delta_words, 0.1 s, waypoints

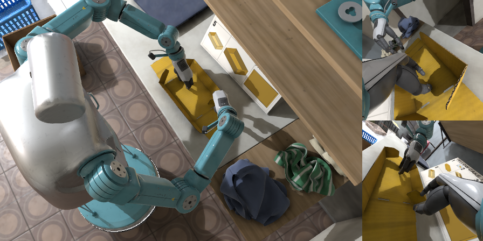R 77 1290 555, -3 97 25, -10 -26 96, 18, tips 15 24 125, 15 70 126, 6 44 74. L -54 1339 673, 0 100 0, -59 0 81, 18, tips 15 -23 124, 15 -69 125, 6 -43 74. Base. Camera 2155, -5 93 35, 100 5 0

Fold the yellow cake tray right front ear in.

R right 8 up 10 near 5 tipaway 0 close 1t500500500i500500500m499500500 L left 1 down 9 tipaway 0 open 3t497500500i499492502m500500499 B500500500
